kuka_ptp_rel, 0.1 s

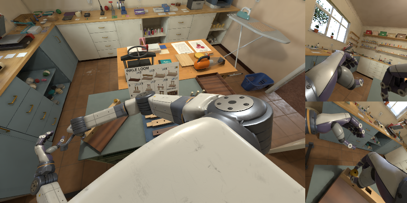R joints 52 -3 -84 70 25 -54 49, 526 188 968, 1 5 -100, 82 57 3, 11, tips 15 29 124, 15 65 125, 7 45 63, -10 42 56, -22 42 50. L joints -1 10 15 78 -56 36 116, 581 290 1006, 68 -67 -31, -70 -46 -55, 46, tips 15 -16 124, 20 -77 125, 4 -77 125, -13 -78 121, -28 -80 109. Torso joints 911. Base. Camera 107 -43 1611, 45 -34 -83, -61 -79 0

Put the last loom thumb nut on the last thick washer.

R: PTP_REL {A1 0.95, A2 0.11, A3 -1.36, A4 -0.18, A5 0.78, A6 0.61, A7 1.01}
R: GRIP(0.0)
L: PTP_REL {A1 0.04, A2 -0.02, A3 0.01, A4 -0.09, A5 0.02, A6 0.04, A7 -0.07}
L: GRIP(46.3)
